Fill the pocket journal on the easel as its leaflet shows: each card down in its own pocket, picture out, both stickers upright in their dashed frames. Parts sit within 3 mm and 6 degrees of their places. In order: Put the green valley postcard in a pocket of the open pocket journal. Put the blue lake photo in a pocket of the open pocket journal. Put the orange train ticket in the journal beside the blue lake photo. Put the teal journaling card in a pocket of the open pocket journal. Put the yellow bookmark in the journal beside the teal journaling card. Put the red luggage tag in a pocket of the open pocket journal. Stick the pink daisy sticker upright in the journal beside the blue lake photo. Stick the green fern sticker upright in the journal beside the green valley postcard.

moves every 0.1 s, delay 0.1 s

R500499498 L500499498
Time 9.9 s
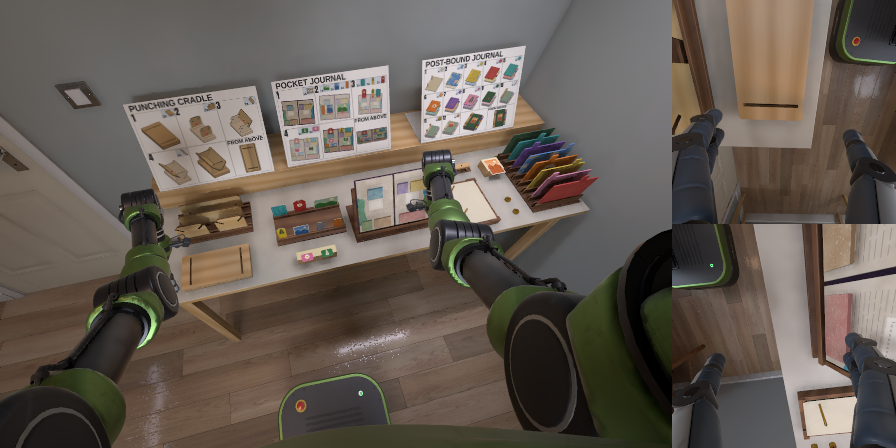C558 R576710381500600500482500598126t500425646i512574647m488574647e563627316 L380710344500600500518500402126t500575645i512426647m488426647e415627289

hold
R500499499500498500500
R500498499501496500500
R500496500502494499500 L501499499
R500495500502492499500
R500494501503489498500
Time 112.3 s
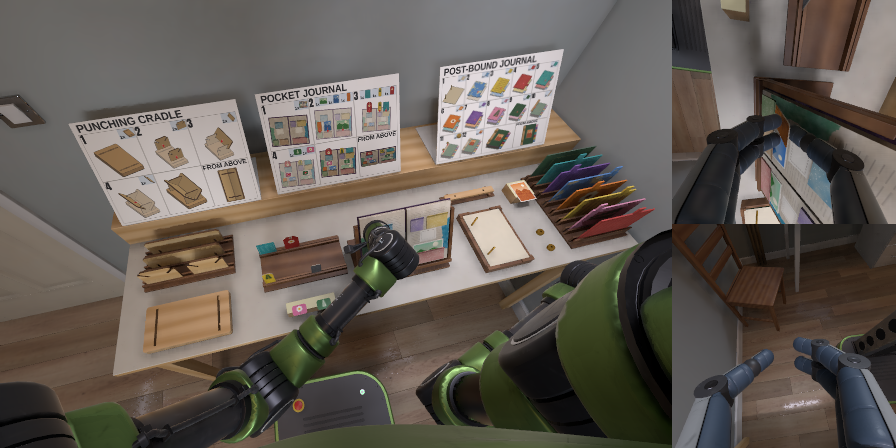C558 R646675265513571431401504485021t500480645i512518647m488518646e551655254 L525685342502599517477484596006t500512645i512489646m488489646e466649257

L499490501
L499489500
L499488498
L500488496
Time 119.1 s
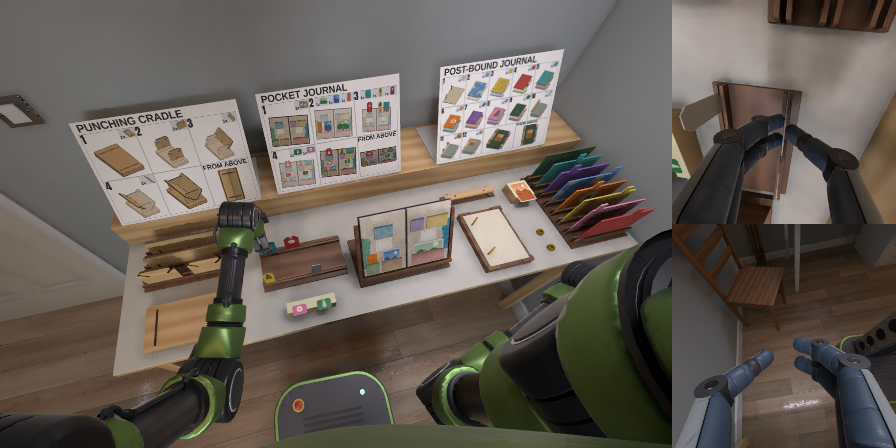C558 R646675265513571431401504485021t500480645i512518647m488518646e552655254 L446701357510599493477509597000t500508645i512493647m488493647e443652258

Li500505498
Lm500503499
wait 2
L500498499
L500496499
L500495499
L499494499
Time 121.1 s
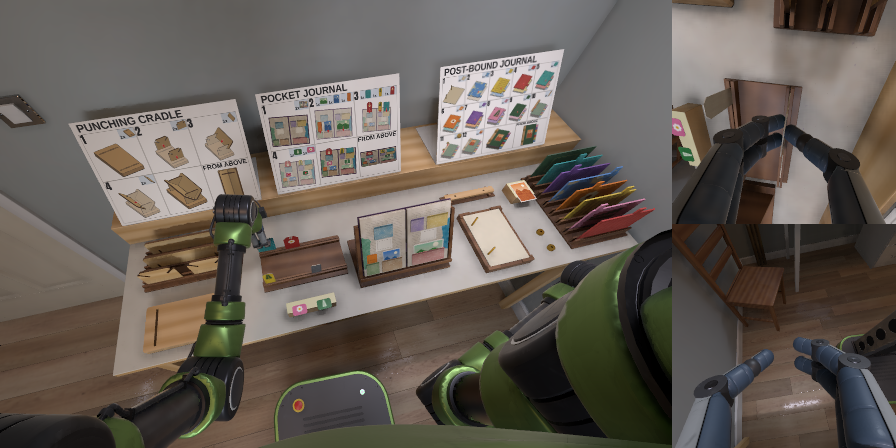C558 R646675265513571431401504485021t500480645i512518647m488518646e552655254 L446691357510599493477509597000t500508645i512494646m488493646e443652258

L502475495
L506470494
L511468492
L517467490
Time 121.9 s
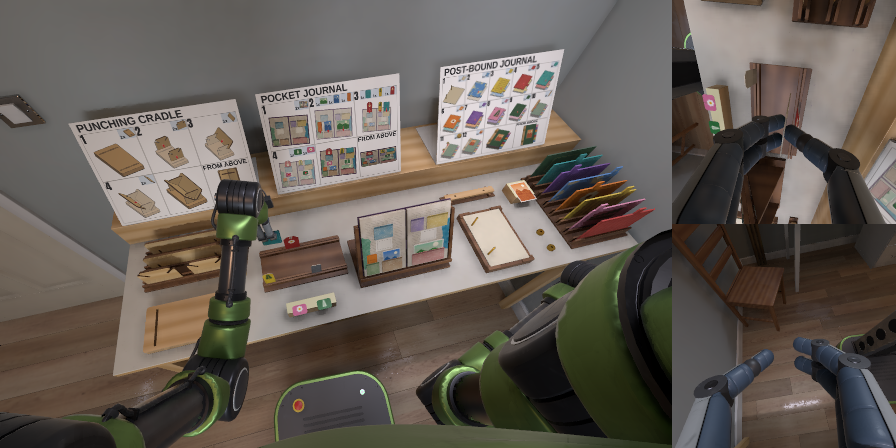C558 R646675265513571431401504485021t500480645i512518647m488518646e552655254 L459672351510599496477506597000t500508645i512494646m488493646e446652259

L545475484502500501500i500504499m500504498
L547477484503500501500
L548478484
L548479485503500500500
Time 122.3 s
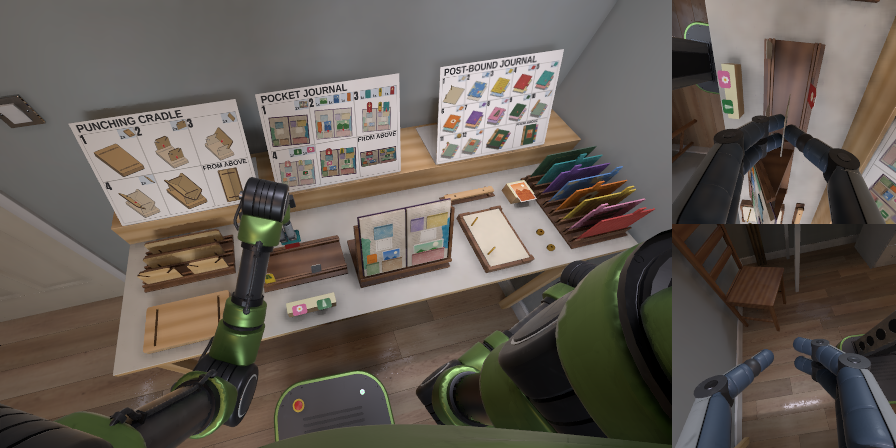C558 R646675265513571431401504485021t500480645i512518647m488518646e552655254 L472665347509600499477503597000t500508645i512494647m488493646e450652258

L549478487503500500500
L550479489
L551481493502500500500
L552484497502500500500
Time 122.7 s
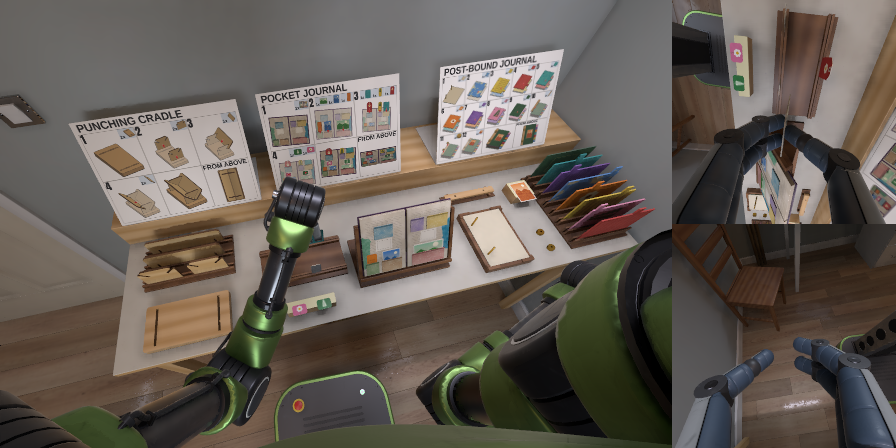C558 R646675265513571431401504485021t500480645i512518647m488518646e552655254 L491658343508600502477500597000t500508645i512494647m488493646e456650261

L553486501
L554487504502500500500
L554488505
L553488506502500500500
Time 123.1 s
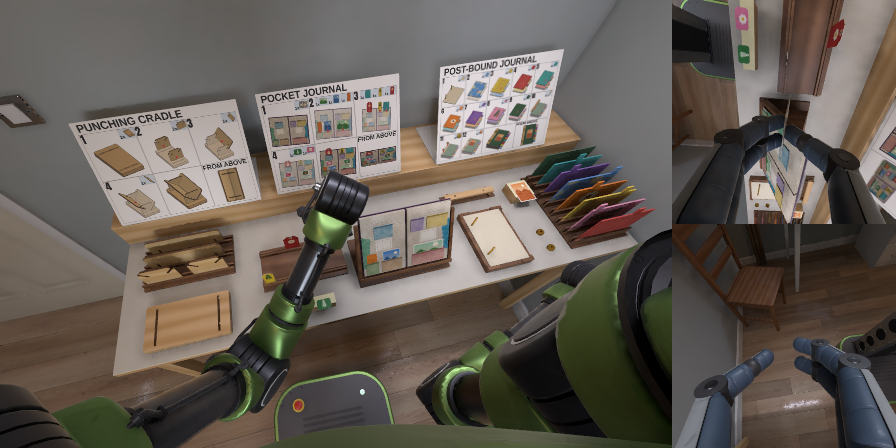C558 R646675265513571431401504485021t500480645i512518647m488518646e551655254 L506655345508600504476498597000t500508645i512494647m488493646e465647266

L553489506
L552490507502500500500
L553490508502500500500
L554491509
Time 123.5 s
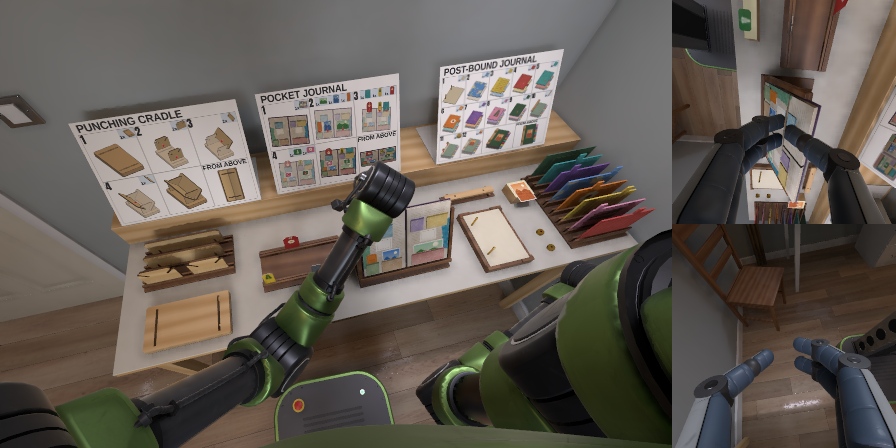C558 R646675265513571431401504485021t500480645i512518647m488518646e551655254 L524651347507600505476497597000t500508645i512494647m488493646e475641271

L555492509502500500500
L554495510503500500500
L553497510503500500500
L551499510503500500500
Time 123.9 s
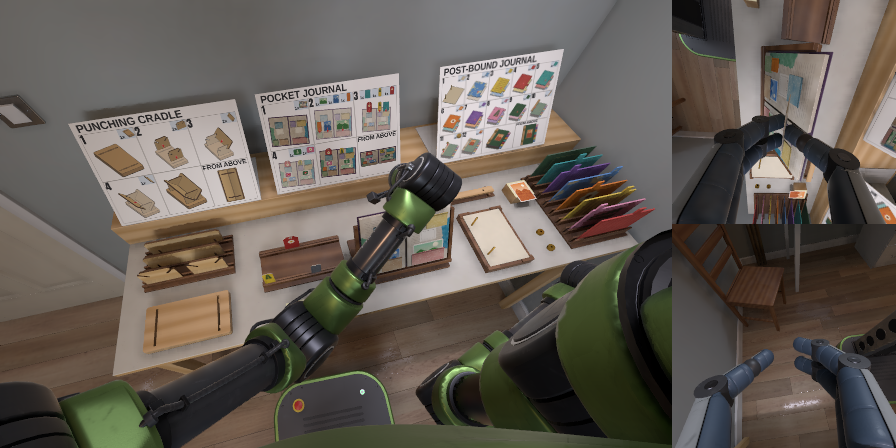C558 R646675265513571431401504485021t500480645i512518647m488518646e551655254 L542650351507600507476494597000t500508645i512494647m488493646e486633276

L550501511503500500500
L547503513503500500500
L543505514503500500500
L538505514
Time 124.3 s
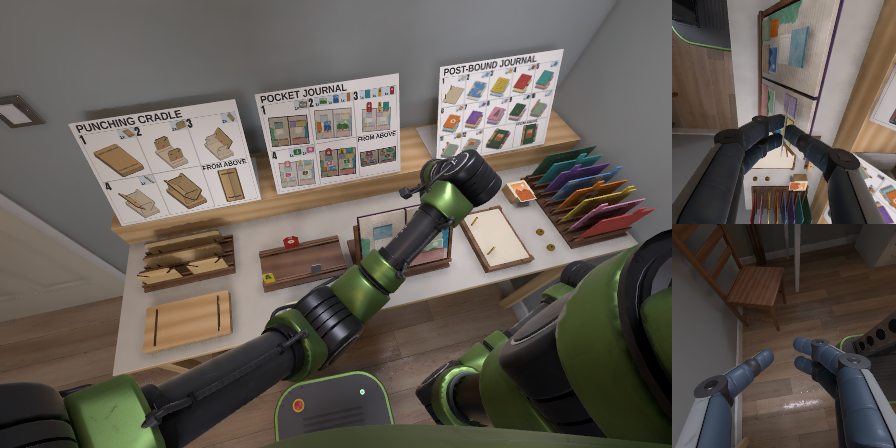C558 R646675265513571431401504485021t500480645i512518647m488518646e551655254 L558651356506599510476492597000t500508645i512494647m488493646e496624279

L532506514
L525506513
L519507511501500499500
L513507509
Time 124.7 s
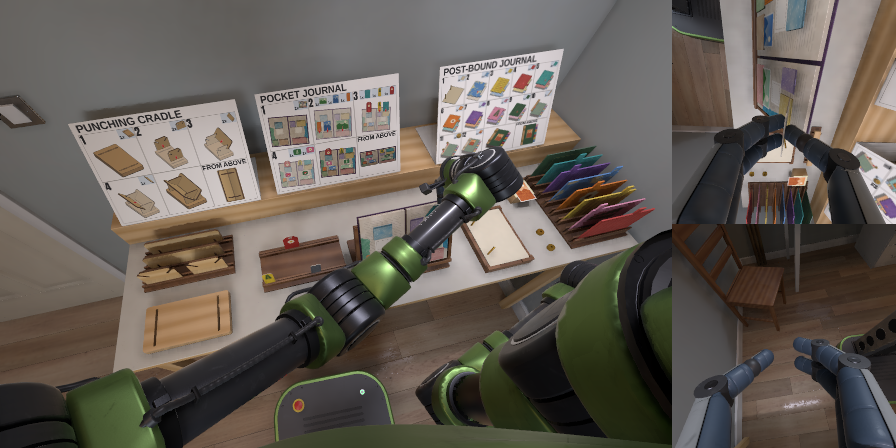C558 R646675265513571431401504485021t500480645i512518647m488518646e551655254 L567653360506599511476491597000t500508645i512494647m488493646e502614283

L509507508
L505505506
hold
hold
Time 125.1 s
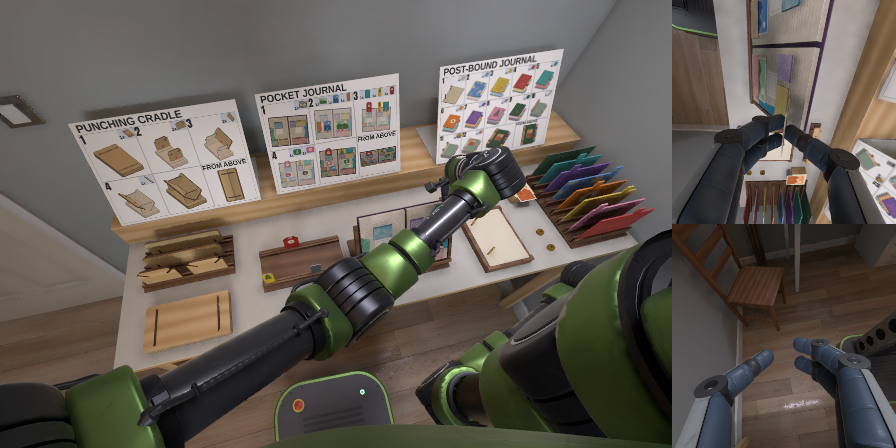C558 R646675265513571431401504485021t500480645i512518647m488518646e551655254 L570655363506599511476490597000t500508645i512494647m488493646e504610285

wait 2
L499499499
L498500500
L497502501501500500500
L497503501
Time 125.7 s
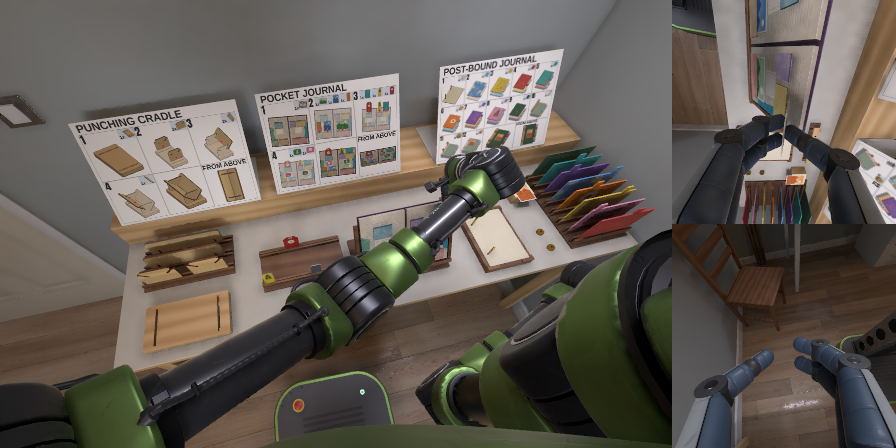C558 R646675265513571431401504485021t500480645i512518647m488518646e551655254 L570656363506599512476490597000t500508645i512494647m488493646e504610285

L497504501
L498504502
L497504503
L497502504
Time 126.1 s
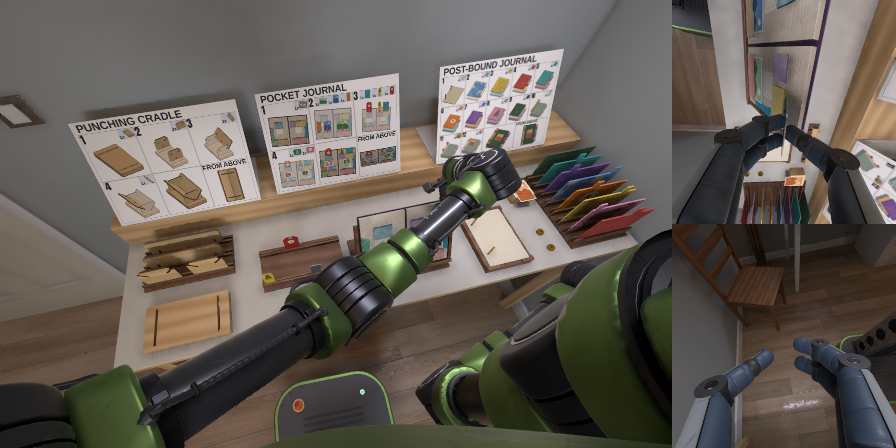C558 R646675265513571431401504485021t500480645i512518647m488518646e551655254 L569657364506599512476490597000t500508645i512494647m488493646e503610285

L497502504
L497501505t500496499i500505498m500502500
L498501505
L497500504
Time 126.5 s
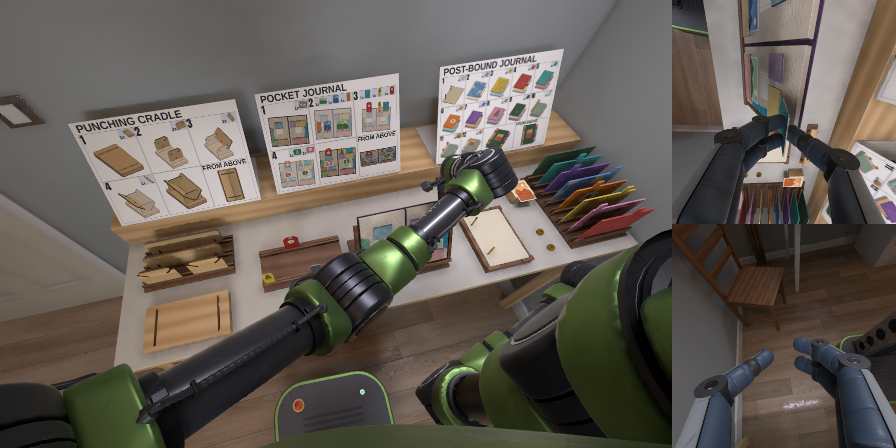C558 R646675265513571431401504485021t500480645i512518647m488518646e551655254 L569658366506599512476490597000t500509645i512494647m488493646e503609286

L497500503
hold
hold
hold
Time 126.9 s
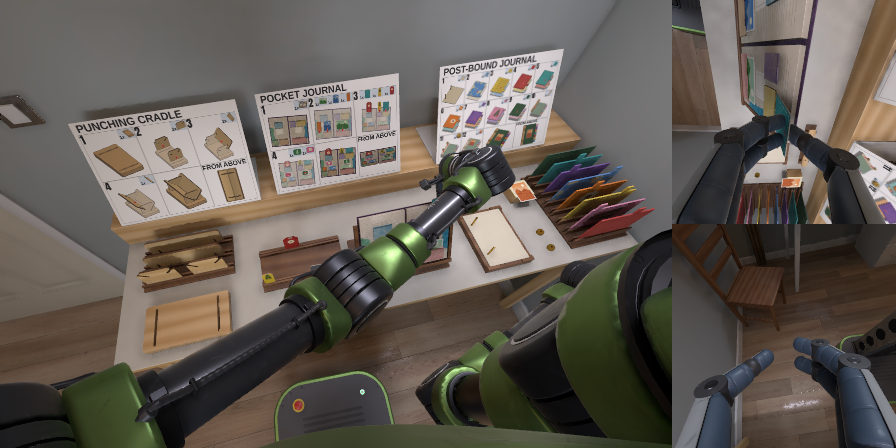C558 R646675265513571431401504485021t500480645i512518647m488518646e551655254 L568658368506599512476490597000t500509645i512494647m488493646e503609287

hold
hold
hold
L498499499
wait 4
L498500500
hold
L498500501i500504498
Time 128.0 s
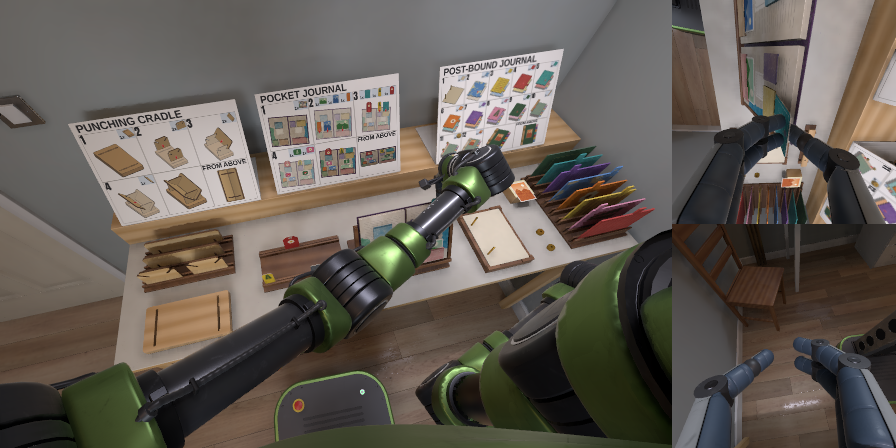C558 R646675265513571431401504485021t500480645i512518647m488518646e551655254 L568659368506599512476490597000t500509645i512494647m488493646e503609287

Lt500498500i500501500m500501500
L499500500t500501500i500499500m500499500
Lt500502500i500498500m500498500
Lt500503500i500497500m500496500
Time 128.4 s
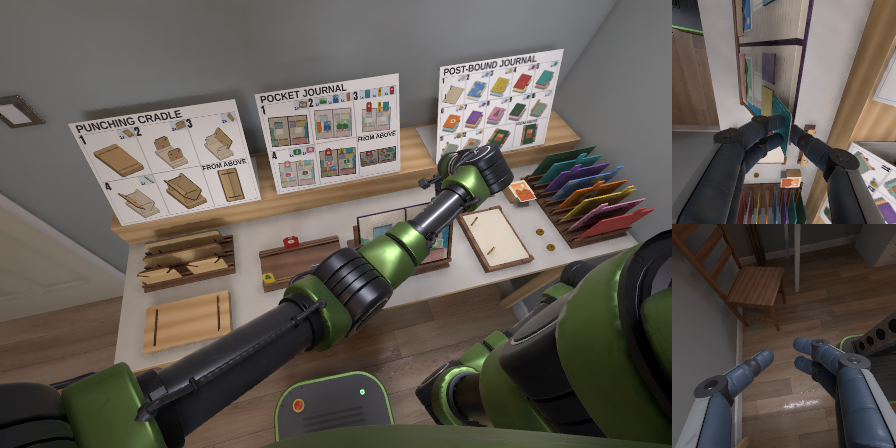C558 R646675265513571431401504485021t500480645i512518647m488518646e551655254 L568659368506599512476490597000t500510646i512493647m488493646e503608287

Lm500497500
Lt500501500i500497500
hold
hold
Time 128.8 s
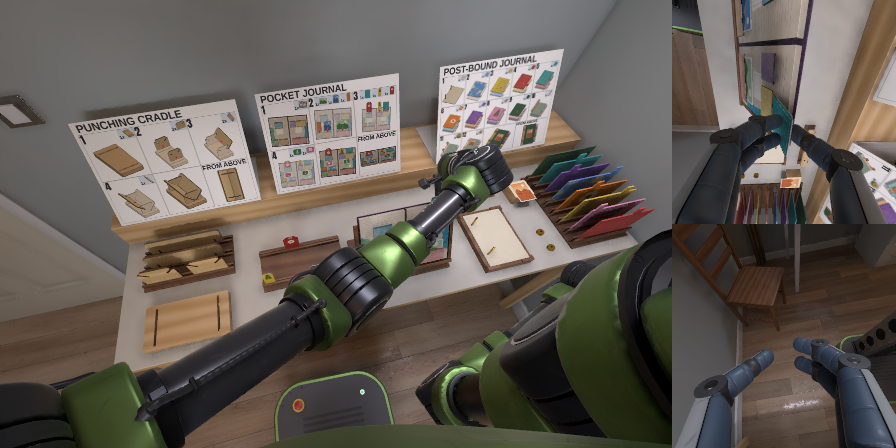C558 R646675265513571431401504485021t500480645i512518647m488518646e551655254 L568659368506599512476490597006t500512646i512489647m488490646e503608287

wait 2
L499497499
L498495500
L498492502
L498491503m500499500
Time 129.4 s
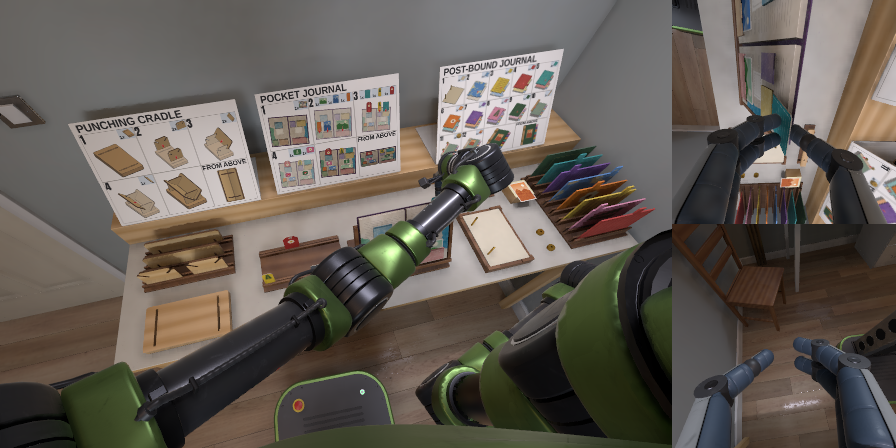C558 R646675265513571431401504485021t500480645i512518647m488518646e551655254 L568658369506599512476490597006t500512646i512489647m488490646e503608288

L499489502
L499489500t500501499i500499499m500498500
L499488497
L499489494t500502500i500498500m500498500
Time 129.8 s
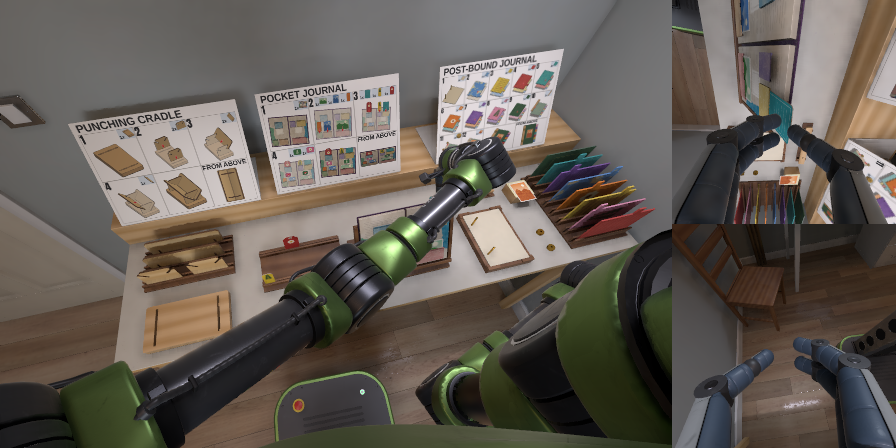C558 R646675265513571431401504485021t500480645i512518647m488518646e551655254 L568654369506599512476490597008t500513645i512488646m488488646e503607288

L500490492
L500491492t500502500m500498500
L500492493i500499500m500499500
L500493494
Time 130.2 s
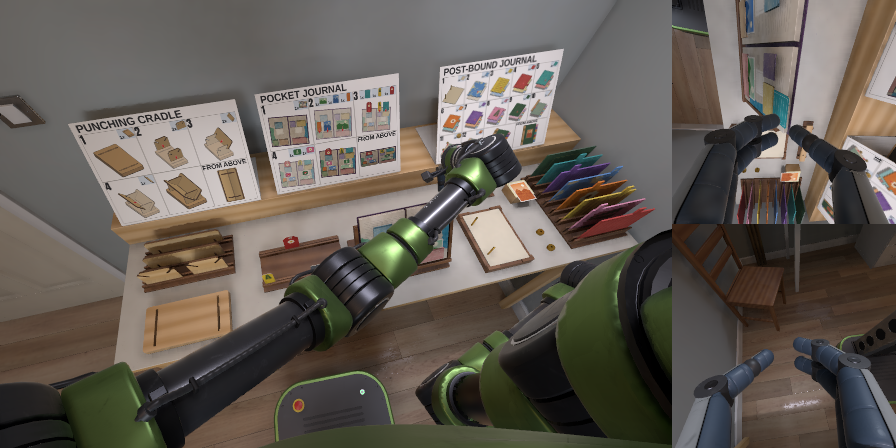C558 R646675265513571431401504485021t500480645i512518647m488518646e551655254 L568652368506599512476489597011t500515645i512487647m488486647e504608287

hold
L500497497
hold
hold
hold
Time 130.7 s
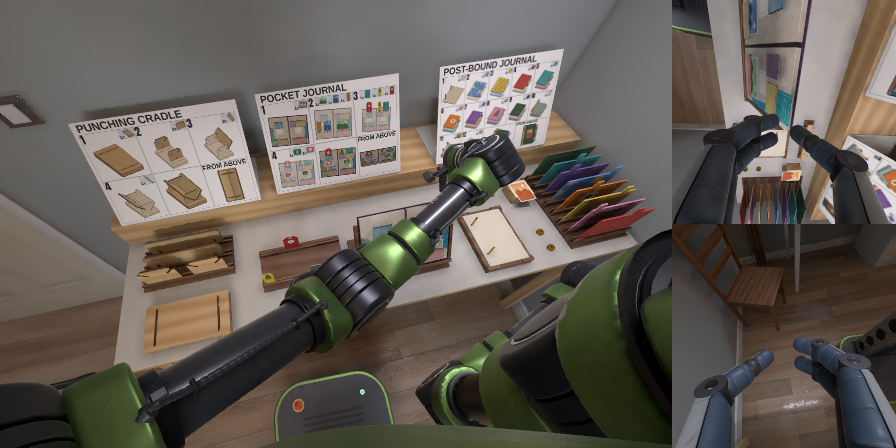C558 R646675265513571431401504485021t500480645i512518647m488518646e551655254 L568651367506599512476490597012t500515645i512486646m488486647e504608287

L494499497
L488500495
L482500493499500500500
L478500491t500501500i500499500m500499500
L472500489
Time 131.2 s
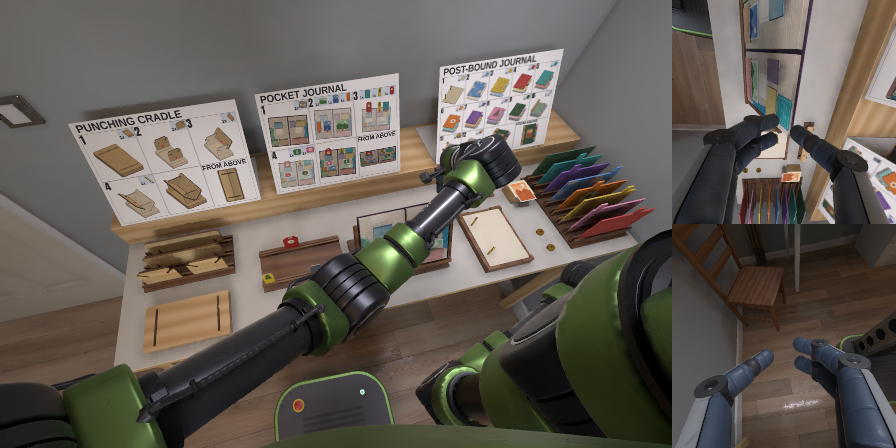C558 R646675265513571431401504485021t500480645i512518647m488518646e551655254 L564651365506599512476490597012t500515645i512486646m488486647e500614285

L467501487499500500500i500499500m500499500
L461501485498500499500i500499500m500499500
L456502483t500501500i500499500m500499500
L451502481497500500500i500499500m500499500
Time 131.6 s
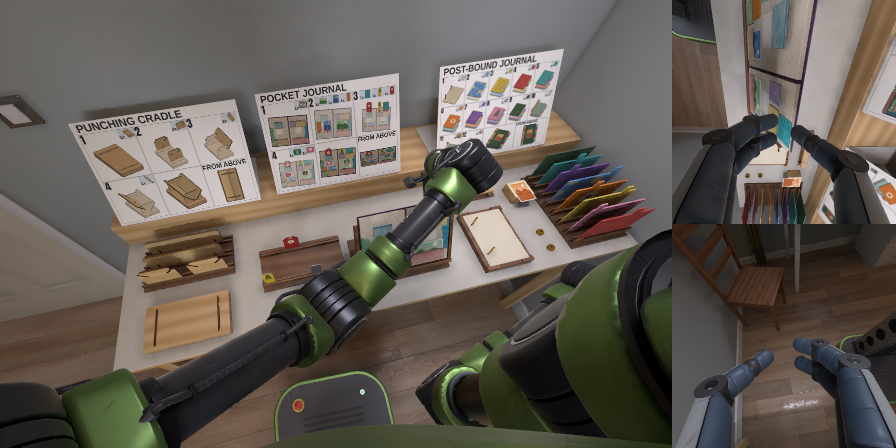C558 R646675265513571431401504485021t500480645i512518647m488518646e551655254 L554652362507599511476491597014t500516645i512485646m488485647e493624282

L449503480t500501500i500499500m500499500
L446503480497500500500i500499500m500499500
L445504479t500501500i500499500m500499500
L445505480497500500500i500499500m500499500
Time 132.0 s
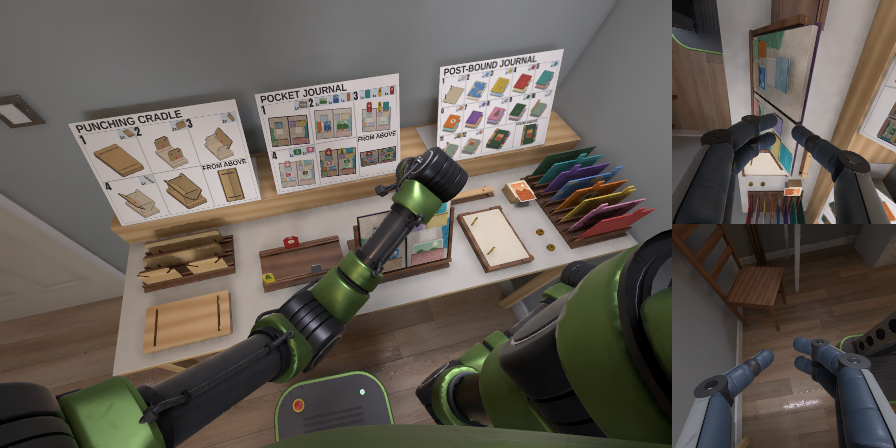C558 R646675265513571431401504485021t500480645i512518647m488518646e551655254 L538653356507599508476494597016t500517645i512484647m488484647e482635276

L445507481
L446510482497500500500
L446513483497500500500
L446516484497500499500
